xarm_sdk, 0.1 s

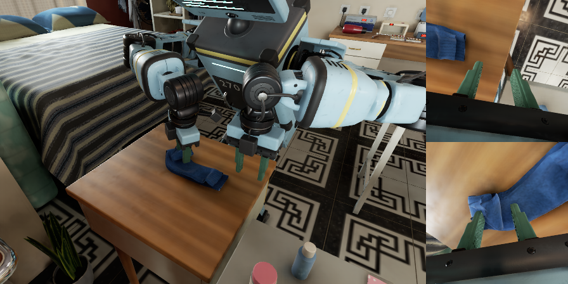R 494 65 194, -9 -18 -98, 41 89 -20, 42. L 479 277 239, 0 0 -100, -17 98 0, 44. Base. Camera 858 478 620, -63 -52 -58, -64 77 1
right.set_servo_cartesian([494.3, 65.0, 194.0, -168.3, 0.0, 155.1])
right.set_gripper_position(323)
left.set_servo_cartesian([478.8, 277.2, 238.8, -179.9, -0.2, -170.0])
left.set_gripper_position(343)
base.move(0.0, 0.0, 0.0)

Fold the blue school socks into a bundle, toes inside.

right.set_servo_cartesian([495.0, 69.0, 194.4, -169.9, 0.0, 155.1])
left.set_servo_cartesian([478.9, 277.3, 238.8, -180.0, -0.3, -170.0])
